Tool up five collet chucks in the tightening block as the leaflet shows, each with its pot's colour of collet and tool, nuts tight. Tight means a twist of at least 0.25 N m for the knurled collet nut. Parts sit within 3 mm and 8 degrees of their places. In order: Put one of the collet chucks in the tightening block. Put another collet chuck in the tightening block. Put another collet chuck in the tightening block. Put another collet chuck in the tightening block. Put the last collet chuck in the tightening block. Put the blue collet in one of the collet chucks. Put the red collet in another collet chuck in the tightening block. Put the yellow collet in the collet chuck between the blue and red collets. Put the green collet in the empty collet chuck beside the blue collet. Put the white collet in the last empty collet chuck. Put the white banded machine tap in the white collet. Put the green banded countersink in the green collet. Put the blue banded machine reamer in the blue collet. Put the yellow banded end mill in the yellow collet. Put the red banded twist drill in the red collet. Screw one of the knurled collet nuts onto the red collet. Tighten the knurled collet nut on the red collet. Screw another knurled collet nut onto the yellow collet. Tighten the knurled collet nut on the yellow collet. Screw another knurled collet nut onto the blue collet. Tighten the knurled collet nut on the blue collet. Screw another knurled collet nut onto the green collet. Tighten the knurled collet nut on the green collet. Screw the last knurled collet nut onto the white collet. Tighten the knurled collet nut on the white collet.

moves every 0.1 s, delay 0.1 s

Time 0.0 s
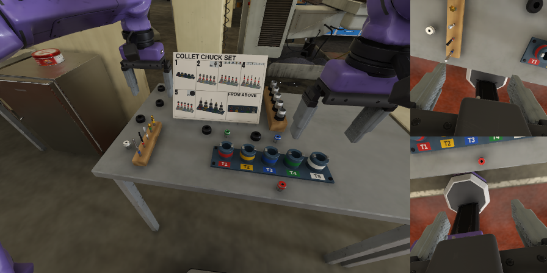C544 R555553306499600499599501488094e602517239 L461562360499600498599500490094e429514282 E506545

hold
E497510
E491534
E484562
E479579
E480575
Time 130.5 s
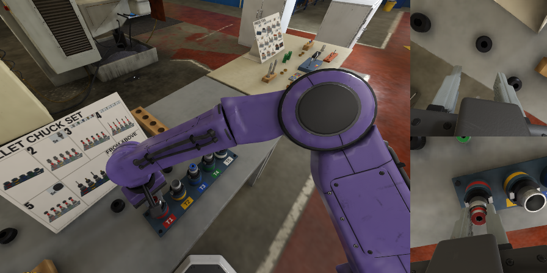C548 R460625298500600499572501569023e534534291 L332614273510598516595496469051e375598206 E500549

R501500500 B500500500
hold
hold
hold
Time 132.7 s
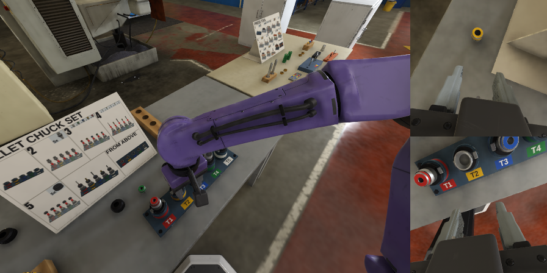C548 R489608300500600500583501556050e564520285 L330629316529583548588497452047e369601227 E500549

R559488505500511499500 L513511532506501499503e496494508
R559489505500511499504 L510509526e496493507
R560489505500510499500 L508507519504500499500e497494506
R560489505500510499504 L506505514503500499495
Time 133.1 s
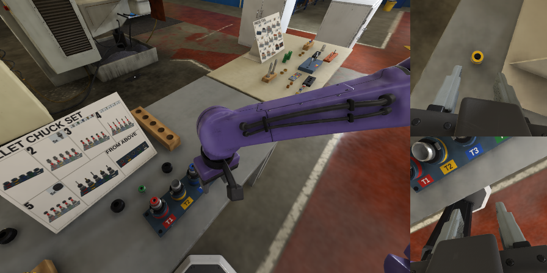C548 R507604301500600499589501546052e581519278 L335633327531579553587499451050e367598230 E500549

R561488506500510499500
R561488507500510499500e550514467 L502501504501500500500
R561488507499510500500e550520467
R560488507499510500500e552532472
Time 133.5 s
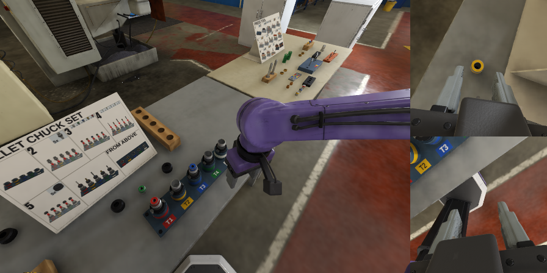C548 R526601303499600500593501536056e598521268 L336635330531578554587499451045e367597232 E500549

R558488507499510499500e550540476
R556489508500510499503e545542478
R551490508500509499500e537540480
R545491506500508499500e530537482
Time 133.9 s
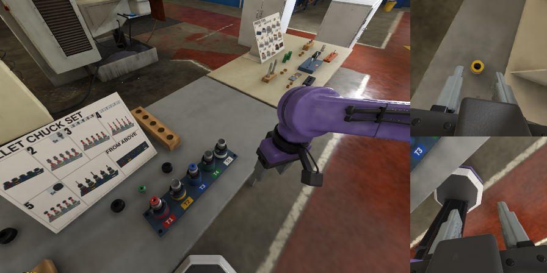C548 R544597305499600499596502526058e613532259 L336634331531578555587499451045e367597232 E500549

R538493505500506499500e523533487
R531494504500505498500e518529491
R524496503500504499500
R517497502500503499500
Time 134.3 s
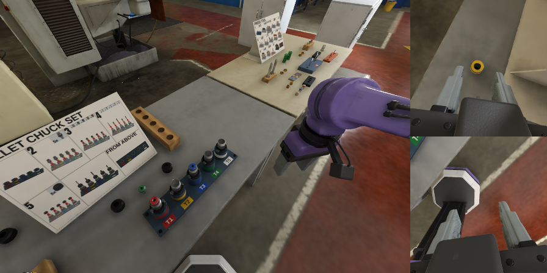C548 R556594306499600499598502519059e622543254 L336634331531578555587499451045e367597232 E500549

R510498501
L500500500
hold
hold
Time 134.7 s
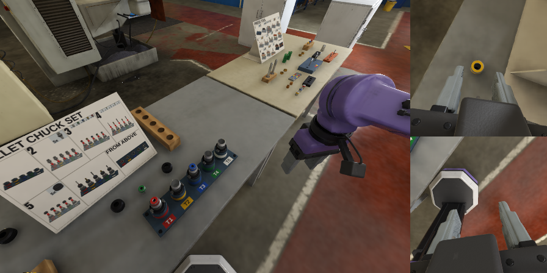C548 R561593306499600500599501517059e624547252 L336634331531578555587499451045e367597232 E500549

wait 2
L501503503
L502507505500500500503e499496502
L504512508e498496503
L505516510500500500495e498496504
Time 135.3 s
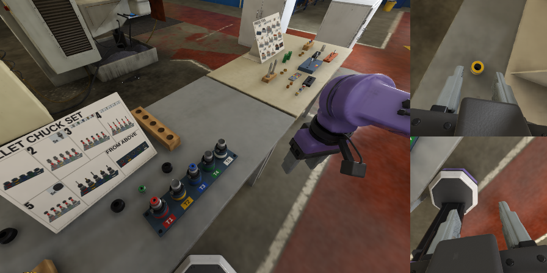C548 R561593307499600499599501517059e624547252 L336635331531578555587499451046e367597232 E500549

L506518511e498494505
L506518512e497490506
L506517512e496488507
L505516511500500500497e496489507
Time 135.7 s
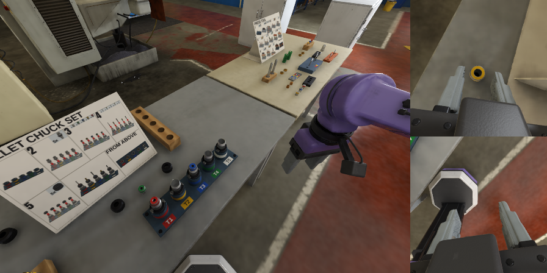C548 R561593306499600499599501517059e624547252 L338640334531578554587499451041e366595234 E500549

L505513509e497492506
L504510507e499495505
Le500498502
hold
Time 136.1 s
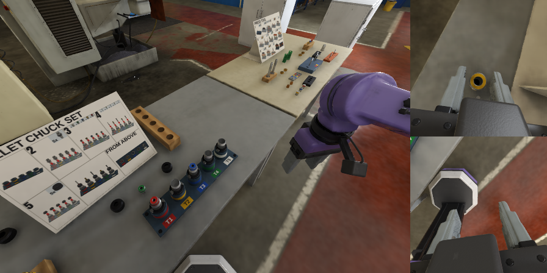C548 R561593306499600499599501517059e624547252 L340644337532578554587499451038e365591236 E500549

hold
hold
hold
L500500500500500500462
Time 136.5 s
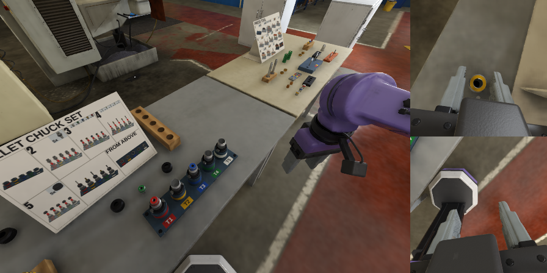C548 R561593306499600499599501517059e624547252 L340645338531578554587499451038e365591236 E500549

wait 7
L500500499
hold
hold
hold
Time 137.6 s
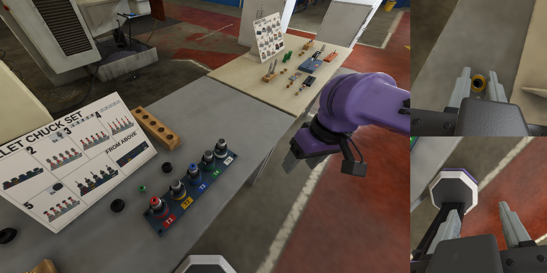C548 R561593306499600499599501517059e624547252 L340645338531578555587499451025e365591236 E500549

L499495498
L497490496
L495481493
L493474487
R501500500 L489471477498500501500
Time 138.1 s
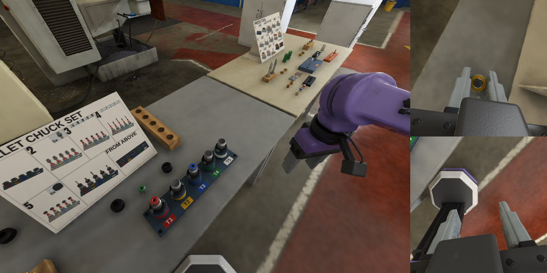C548 R561593306499600499599501517059e624547252 L339643337531578554587499451025e365591235 E500549

L485471466496500503500
L480473456494500504500
L479474449493500504500
L478476444493500504500
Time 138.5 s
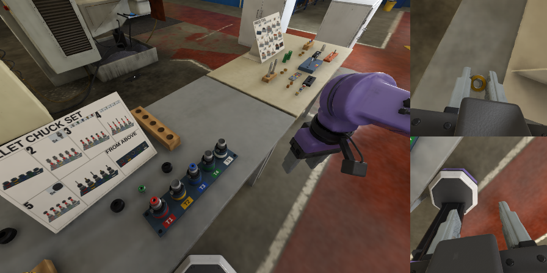C548 R561593307499600499599501517059e624547252 L336635330530579553587500451025e366592230 E500549

L478477442492500504500
L482478441491501505500
L487479441489501505500e507501477
L494479440488500506500
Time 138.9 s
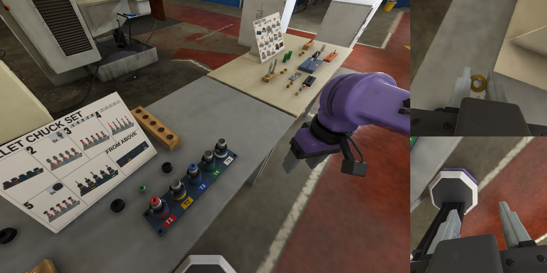C548 R561593307499600499599501517059e624547252 L329628314526584547587501451025e367593222 E500549

L501480438486500507500
L508480438485500508500
L516480439484501508500
L525481445484501508500
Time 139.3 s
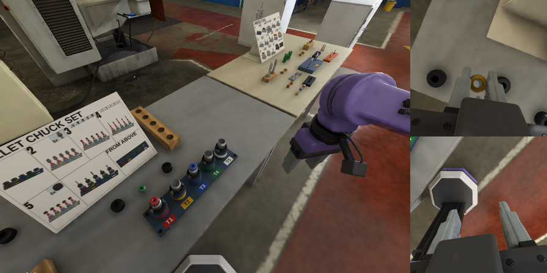C548 R561593307499600499599501517059e624547252 L327621293519592535587501451025e370593212 E500549

L534482452485502508500
L544484463487503507500e518488465
L552486474489504506500e518488469
L558488485491504504500e516488474
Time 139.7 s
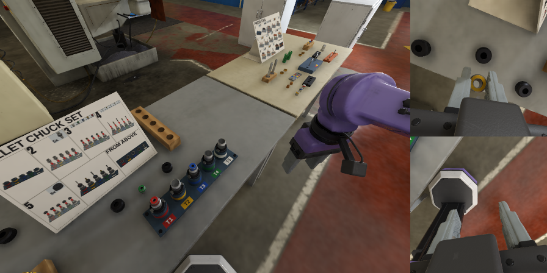C548 R561593307500600499599501517059e624547252 L335615277510597521587502450025e375590200 E500549

L561490494493504503500e513486479
L562492501494505502500e509486485
L563494507495506502500
L562495512496507501500
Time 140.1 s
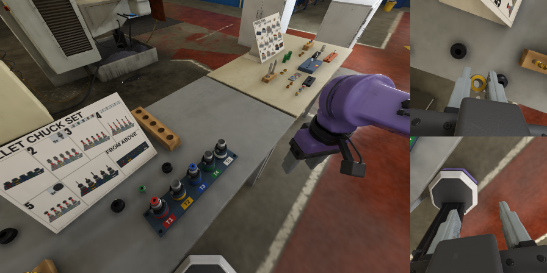C548 R561593307499600499599501517059e624547252 L353612273505599512584502446025e379587193 E500549

L560497517497508501500
L559497523498509500500
L558497528498510499500
L556498533499511499500e476490531
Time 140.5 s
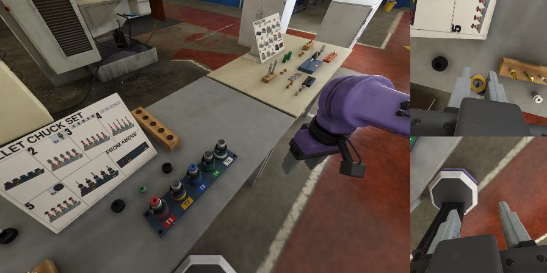C548 R561594307499600499599501517059e624547252 L371611277503600508580502440025e379583193 E500549

L554499537500512498500
L552500540501513498500
L550500542501513498500
L549500542501513498500
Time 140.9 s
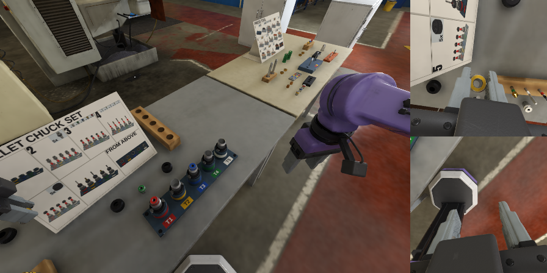C548 R561593307499600499599501517059e624547252 L386610286505600506573501432025e371578204 E500549

L549500541501513498500
L550501541502514497500
L551501540502514496500
L553501537502515495500
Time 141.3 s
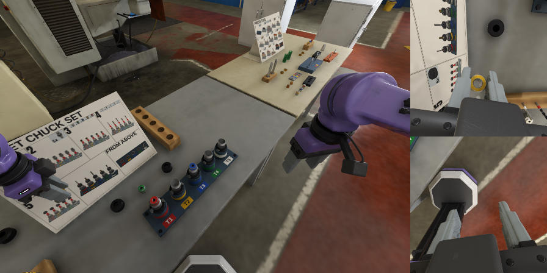C548 R561593307499600499599501517059e624547252 L403610300508600506562500421025e364575221 E500549

L555501534501516494500
L558501528501518492500
L560501522501519490500
L559501514501519488500
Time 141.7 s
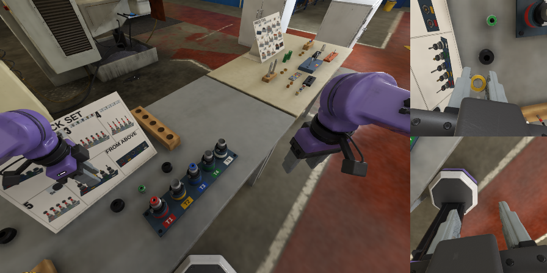C548 R561593307499600500599501517059e624547252 L420610310514599505548498412025e363572240 E500549

L557501507501518486500
L554501503501518485500
L553501500501518484500
L552502499502518484500
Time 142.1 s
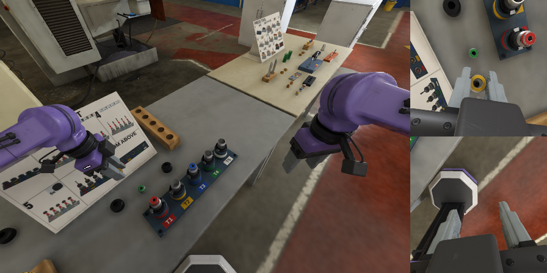C548 R561593307499600499599501517059e624547252 L435610313525597502531494405025e364571252 E500549

L552502498502517484500
L552502497503517484500
L551501497503516484500
L550500497504516484500
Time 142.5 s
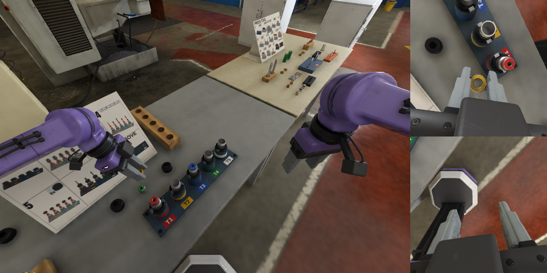C548 R561593307499600499599501517059e624547252 L453611313542591496509492401025e366570259 E500549

L548500498505515484500
L544501499505513485500
L538503499504511487500
L529509499503508490500
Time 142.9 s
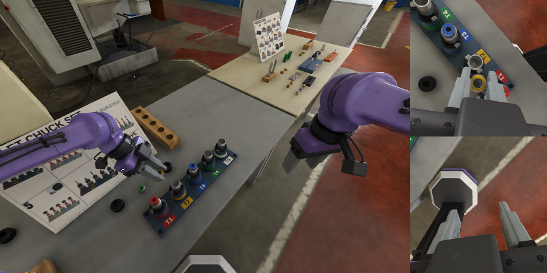C548 R561593307499600499599501517059e624547252 L466611312554584492494495400025e369571267 E500549

L519515499
L510517500502503496500
L504515500
L501510500
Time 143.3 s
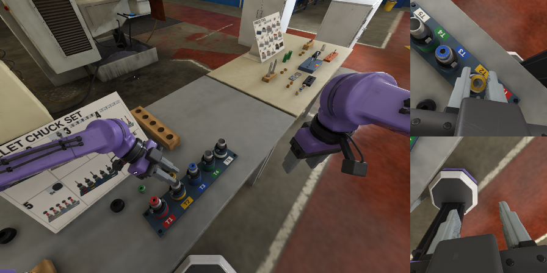C548 R561593307499600499599501517059e624547252 L476615311561578489484499401025e371572271 E500549

hold
hold
L500501500
hold
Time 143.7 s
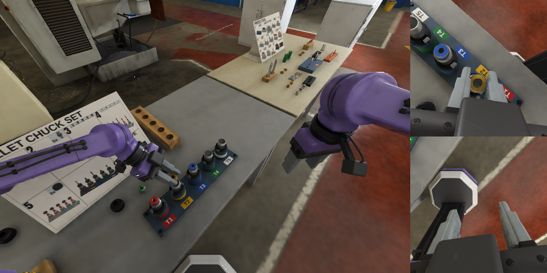C548 R561593307499600499599501517059e624547252 L476617311562578490484500401025e371573271 E500549

hold
L500501500
L501502500
L501504500
L501505500
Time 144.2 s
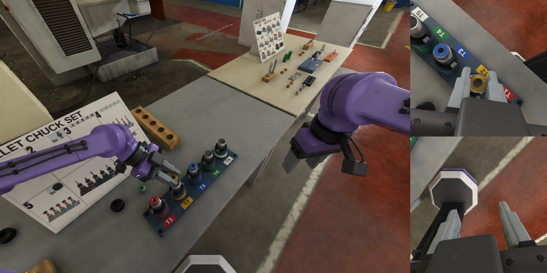C548 R561593307499600499599501517059e624547252 L476618311562578490484500401025e371573271 E500549

L500506500
L500506500
L500506500e501505500
L501506500
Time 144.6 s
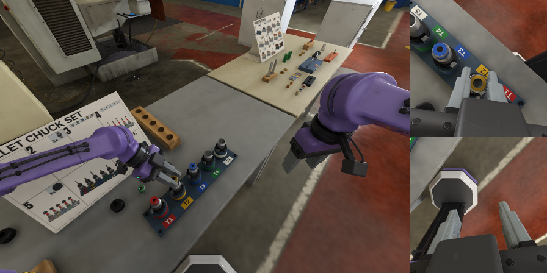C548 R561593307499600499599501517059e624547252 L476619311562578490484500401025e371574271 E500549

L501506500
L501506500
L500506500
L500506500
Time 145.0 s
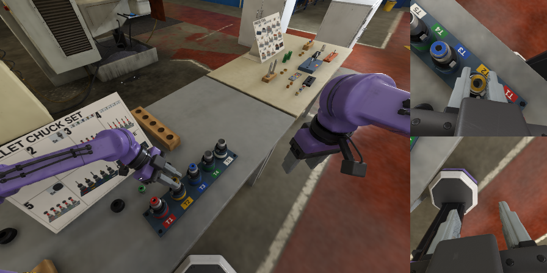C548 R561593307499600499599501517059e624547252 L476622311562578490484500401025e371576271 E500549

L500506500
L500506500
L499506500
L500500500
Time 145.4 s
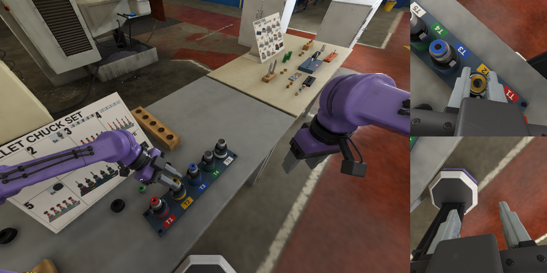C548 R561593307499600500599501517059e624547252 L476623311562577490484500401025e371576272 E500549

hold
hold
hold
hold
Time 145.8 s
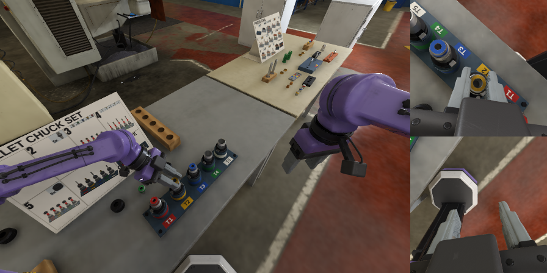C548 R561593307499600499599501517059e624547252 L476623311562578490484500401025e371576272 E500549

hold
L500500500500500500520
hold
hold
hold
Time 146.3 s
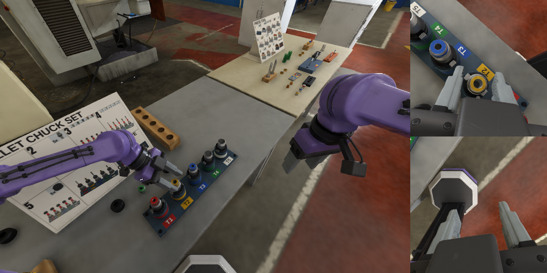C548 R561593307499600499599501517059e624547252 L476623311562578490484500401045e371576272 E500549

L499499500
L496495500
L493490500
L489483501
L484478502499499502500
L478477503498497505500
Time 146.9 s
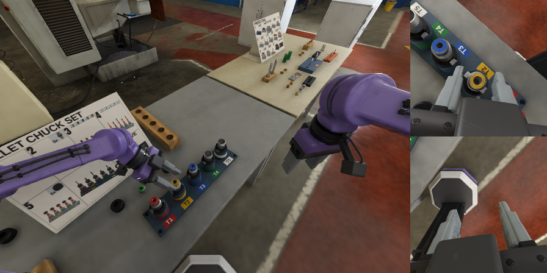C548 R561593307499600499599501517059e624547252 L475621311562578490484500401045e370575270 E500549

L473481504497494509500
L470490504495492513500
L470499504495490516500
L471505504495488517500
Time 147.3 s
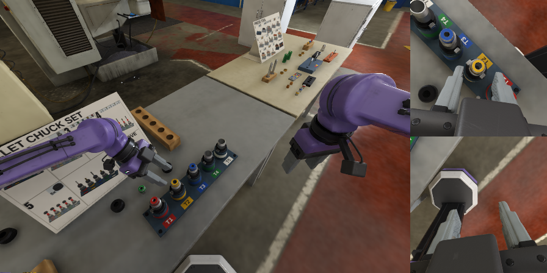C548 R561593307499600499599501517059e624547252 L467615313557582491489497401045e369572267 E500549

L471507504495487518500
L471508503496487518500
L471508502496487518500
L471508502497487518500
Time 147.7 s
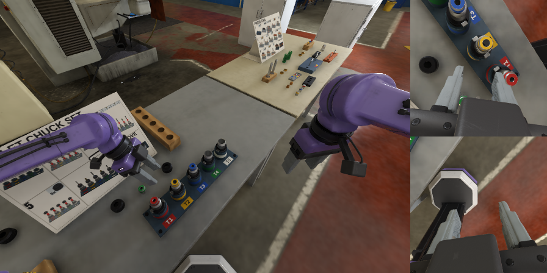C548 R561593307499600499599501517059e624547252 L458617314542590493503491400045e368570266 E500549

L471507502498486518500
L471507502499486518500
L472509502499486518500
L474513502500486517500e501502503
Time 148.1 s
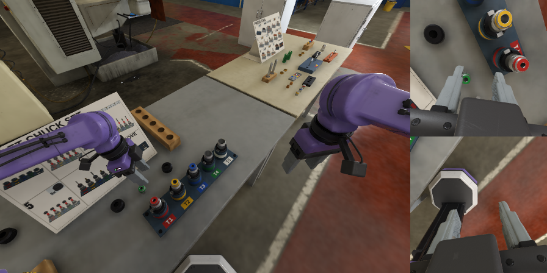C548 R561593307499600499599501517059e624547252 L451619315527596495517490402045e368569265 E500549

L478519502500487516500
L483526502501488514500
L489530501501489512500
L493530501501491510500
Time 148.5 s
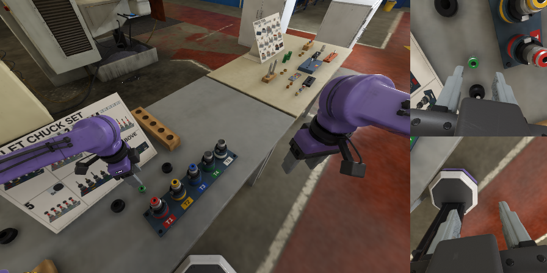C548 R561593307499600500599501517059e624547252 L443624316510599498533495406045e369570267 E500549

L497527500501493507500
L498522499500496505500
L498515499501497503500
hold
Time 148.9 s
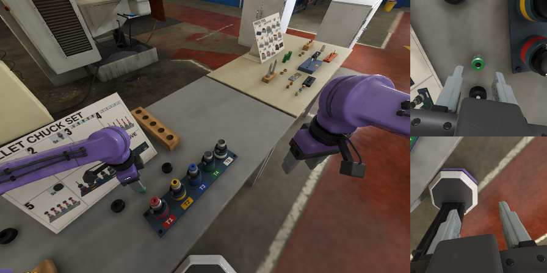C548 R561594307499600499599501517059e624547252 L441633316500600499542499409045e370571269 E500549

L499504500
hold
hold
hold
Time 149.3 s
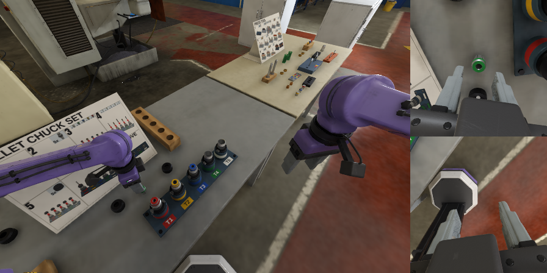C548 R561594307499600499599501517059e624547252 L440636316498600500544501410045e370572270 E500549

L500504500500500500503
L500509499499500500496
L500516499
L500521499
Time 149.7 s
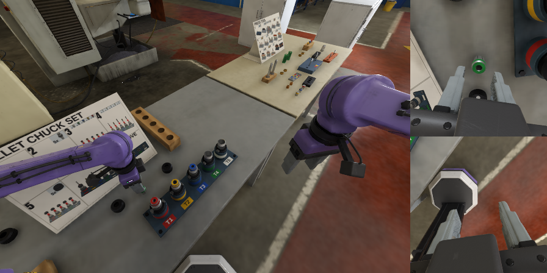C548 R561594307499600499599501517059e624547252 L440638316498600500544501410041e370572270 E500549

L500523499
L500522499500500500497
L500518499501500500507
L500513500
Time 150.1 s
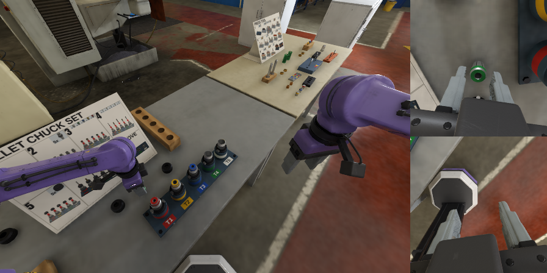C548 R561594307499600499599501517059e624547252 L440644316498600499544500410038e371573271 E500549

L500508500
hold
hold
hold
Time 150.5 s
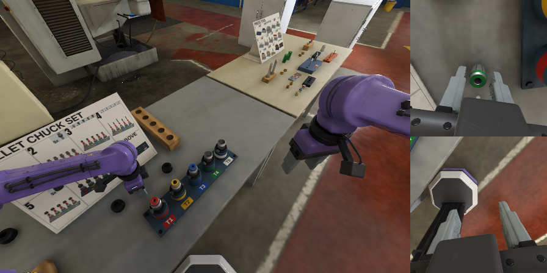C548 R561594307499600499599501517059e624547252 L440647316498600500544501410038e371574271 E500549

L500500500500500500462
hold
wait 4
L500496500
L500491500
